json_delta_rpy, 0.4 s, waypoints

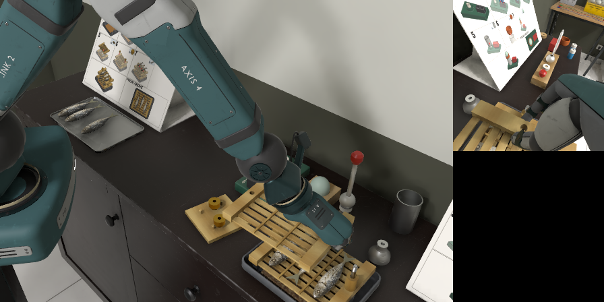R 609 -105 996, 25 39 -88, 62 -77 -16, 7, tips 15 31 124, 15 61 125, 6 45 63. Base. Camera 343 -625 1597, 12 79 -60, 99 -15 1

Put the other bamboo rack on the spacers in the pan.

{"arm": {"position": {"x": 28.4, "y": -33.1, "z": -3.0}, "rotation": {"roll": 0.3, "pitch": -0.1, "yaw": -3.2}, "grip": 0.00, "thumb": {"thumb_x": 4.7, "thumb_y": 30.4, "thumb_z": -12.9}, "index": {"index_x": 6.0, "index_y": -28.0, "index_z": -13.0}, "middle": {"middle_x": 0.0, "middle_y": 0.0, "middle_z": -0.1}}}
